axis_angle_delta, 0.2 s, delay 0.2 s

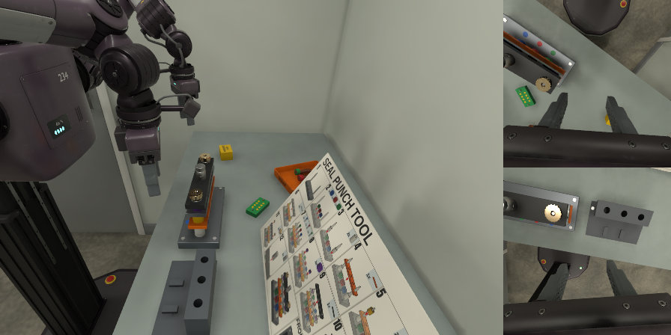R 381 -169 1110, 0 1 -100, 27 -96 -1, 56. L 382 171 1110, 0 0 -100, -50 87 0, 56. Base. Camera 551 -583 1401, 4 85 -53, 100 -3 3

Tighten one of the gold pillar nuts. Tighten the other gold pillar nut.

right position: -0.1 0.1 -0.1; rotation: -0.87 0.03 -0.50 0.1
left position: -0.1 0.0 0.0; rotation: -0.97 0.22 0.14 0.1
base: 0.0 0.0 0.0
